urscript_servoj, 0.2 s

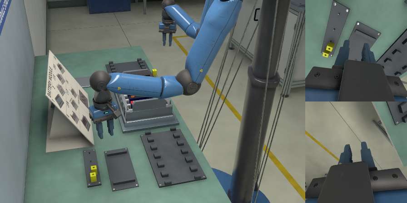R joints 48 6 105 0 -110 -134, 336 -499 117, 0 0 -100, 100 -8 0, 24. L joints 20 15 89 0 -105 -74, 501 367 103, 0 -1 -100, -81 -59 1, 31. Torso joints 832. Base. Camera 206 1384 895, 10 -84 -53, -99 -11 0
servoj([0.8379, 0.0968, 1.8296, 0.0039, -1.9285, -2.3304]) # right
rq_move(191) # right
servoj([0.3479, 0.2690, 1.5557, 0.0053, -1.8307, -1.2862]) # left
rq_move(171) # left
set_torso([0.832])
set_base([0.000, 0.000, 0.0000])

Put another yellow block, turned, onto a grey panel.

servoj([0.4378, 0.3464, 1.3987, -0.0012, -1.7406, -1.5086]) # left
set_base([0.000, 0.000, -0.0005])
